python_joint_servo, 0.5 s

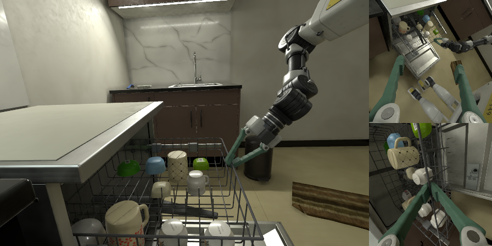R joints 76 69 -101 122 19 -52 -11, 504 -378 679, 68 0 -73, -73 0 -68, 0. L joints 137 44 -50 144 -74 19 -14, 402 78 1160, 23 -64 -73, -69 -64 34, 124. Torso joints 347. Camera 608 144 952, 7 -96 -25, -100 -6 -4
right.servo_j([1.322, 1.202, -1.771, 2.126, 0.335, -0.902, -0.198])
right.gripper.move(0.000)
left.servo_j([2.391, 0.760, -0.878, 2.505, -1.289, 0.324, -0.246])
left.gripper.move(0.124)
torso.move(0.347)

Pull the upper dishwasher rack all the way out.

right.servo_j([1.167, 1.261, -1.827, 2.255, 0.623, -0.910, -0.436])
left.servo_j([2.392, 0.758, -0.879, 2.505, -1.290, 0.324, -0.244])
